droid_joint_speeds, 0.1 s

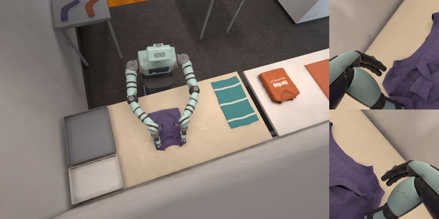R joints 98 32 -65 44 85 -71 50, 769 -111 64, -2 0 -100, 99 11 -2, 62, tips 12 2 105, 18 77 106, 3 77 105. L joints 98 31 -65 48 82 -75 61, 761 99 64, -2 0 -100, -100 3 2, 65, tips 13 -1 105, 18 -78 106, 3 -78 105. Torso joints 137. Base. Camera 968 -129 1430, -33 9 -94, 18 98 3

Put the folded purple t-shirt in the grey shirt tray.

[-0.01, -0.12, 0.05, -0.26, 0.12, -0.08, -0.13, 0.18, 0.000, 0.000, 0.000, 0.000, 0.000, 0.000, 0.000, 0.000, 0.000, -0.05, -0.01, -0.01, 0.01, 0.07, -0.12, 0.07, 0.13, 0.000, 0.000, 0.000, 0.000, 0.000, 0.000, 0.000, 0.000, 0.000, 0.000, 0.000, 0.000, 0.00]
